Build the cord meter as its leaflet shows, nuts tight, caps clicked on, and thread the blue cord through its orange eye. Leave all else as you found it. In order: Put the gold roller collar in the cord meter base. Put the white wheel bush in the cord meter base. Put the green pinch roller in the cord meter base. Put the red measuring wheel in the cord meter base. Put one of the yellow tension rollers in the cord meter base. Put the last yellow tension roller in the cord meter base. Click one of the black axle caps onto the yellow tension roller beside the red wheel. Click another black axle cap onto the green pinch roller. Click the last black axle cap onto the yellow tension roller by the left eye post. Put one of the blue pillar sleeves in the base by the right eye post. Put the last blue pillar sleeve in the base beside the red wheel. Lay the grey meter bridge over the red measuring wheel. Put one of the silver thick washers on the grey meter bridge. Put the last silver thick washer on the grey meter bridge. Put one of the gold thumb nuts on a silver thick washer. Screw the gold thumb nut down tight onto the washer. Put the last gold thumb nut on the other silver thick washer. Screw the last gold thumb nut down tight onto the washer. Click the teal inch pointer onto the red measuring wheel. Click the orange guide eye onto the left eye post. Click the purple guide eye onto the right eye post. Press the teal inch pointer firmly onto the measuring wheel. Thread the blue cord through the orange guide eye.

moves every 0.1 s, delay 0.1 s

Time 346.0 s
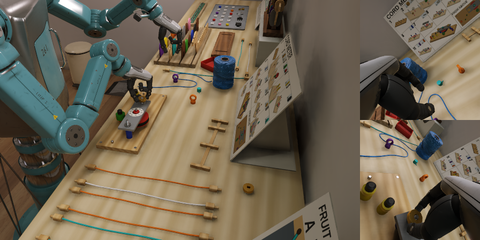C536 R464639475500600500592500539013t513526624i516564625m507545562e424623402 L489617526500600500401500511017t515475624i515431626m507456574e409603560

R500500500500516500500t506511498
R500500499500516500500
R500500499500513500500
R500500500500495500500
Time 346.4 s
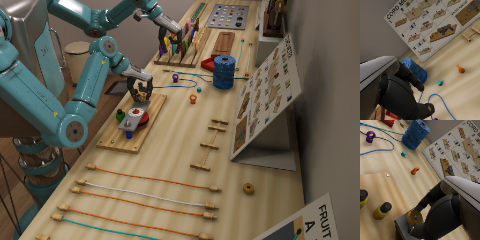C536 R465639476500600500598500520013t512526624i516564625m507545562e421624408 L489617526500600500401500511017t515475624i515431626m507456574e409603560

Rt508512497i500490497
R500500500
hold
hold
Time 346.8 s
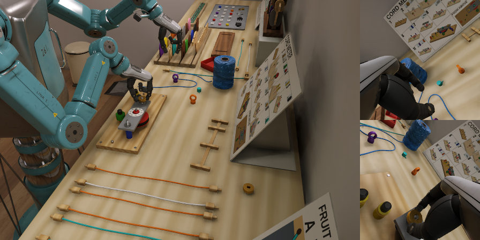C536 R465639475500600500598500522013t513526624i516564625m507545562e421624407 L489617525500600500401500511017t515475624i515431626m507456574e409603560

R500500500500500500500t505507499i501494499
Rt501501500i500499500
Rt500499500i500501500
Rt500499500i500501500
Rt500498500i500502500
Rt501498500i500502500
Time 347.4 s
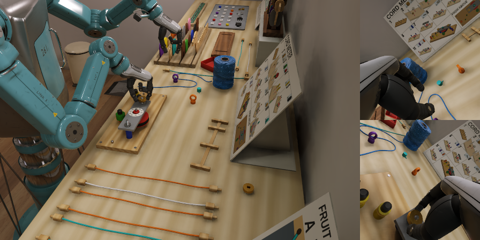C536 R465639476500600500598500522016t512524624i516566626m507545562e421624407 L489617526500600500401500511017t515475624i515431626m507456574e409603560

Rt501495500i500506500m500499503
Rt502497500m500498507
Rt502499500m500499509
hold
Rm499500505
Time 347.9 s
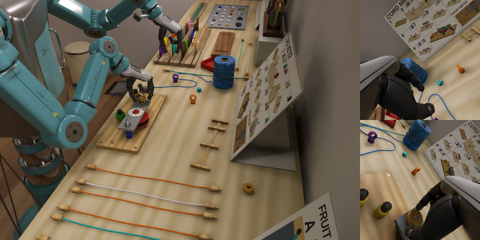C536 R465640476500600500598500522022t514521624i516572626m507543569e421624407 L489617526500600500401500511017t515475624i515431626m507456574e409603560

hold
hold
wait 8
R500500500500499500500
hold
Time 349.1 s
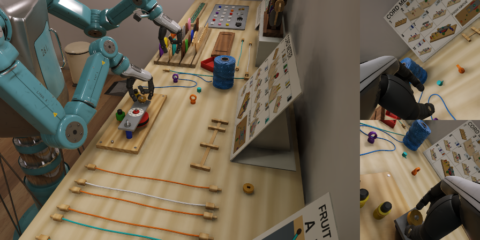C536 R465639476500600500598500522021t515521624i516572626m506543574e421624407 L489617526500600500401500511017t515475624i515431626m507456574e409603560

R500500499500499500500
hold
hold
hold
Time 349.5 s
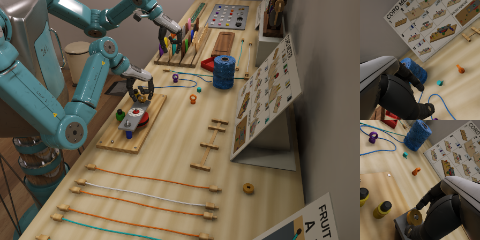C536 R464640475500600500597500523021t515521624i516572626m506543574e421624407 L489617526500600500401500511017t515475624i515431626m507456574e409603560

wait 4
Rt500504500i499494499
Rt500505500
Ri500495500
Rt500504500i500496500
Rt500499500i500496500
